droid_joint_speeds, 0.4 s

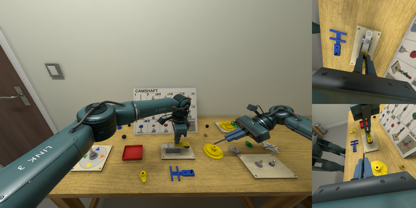R joints 59 70 -56 79 -46 86 -84, 460 -330 964, -1 82 -58, 100 0 -1, 4. L joints 93 -11 -98 53 -82 85 154, 500 -110 911, -1 -1 -100, 100 2 -1, 9. Torso joints 355. Base. Camera 121 -1 1312, 89 -1 -46, -1 -100 0

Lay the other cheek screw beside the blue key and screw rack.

[0.00, 0.00, 0.00, 0.00, 0.00, 0.00, 0.00, 1.00, 0.06, 0.01, 0.05, 0.01, 0.02, 0.07, -0.31, 0.94, 0.000, 0.000, 0.000, 0.000]
